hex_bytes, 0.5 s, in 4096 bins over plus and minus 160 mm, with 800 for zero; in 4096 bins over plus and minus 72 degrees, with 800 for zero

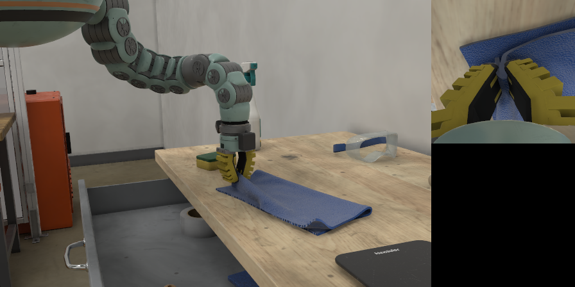R 37 298 1036, 0 100 -1, 86 0 50, 3. Camera 1233, -1 21 98, 100 3 0

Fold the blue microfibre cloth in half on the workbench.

85683C684800800800F7F
